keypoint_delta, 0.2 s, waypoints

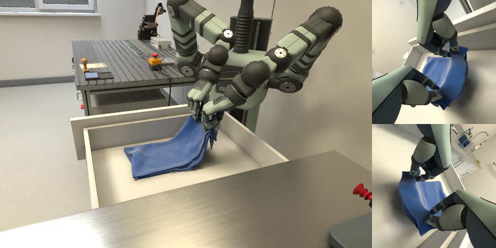R 55 353 746, 0 100 0, -65 0 -76, 0, tips 12 37 104, 13 51 105, 5 38 53, -8 36 47. L 90 353 661, 0 100 1, 100 0 -9, 0, tips 12 -38 104, 13 -52 105, 5 -38 53, -8 -36 47. Camera 1221, 2 45 89, 100 -4 0

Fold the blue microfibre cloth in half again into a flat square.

R496471495503499505497499498t506536476i508464477m500500500r500499501 L495471494505499500496499501t506463476i508537477m500500500r500501501
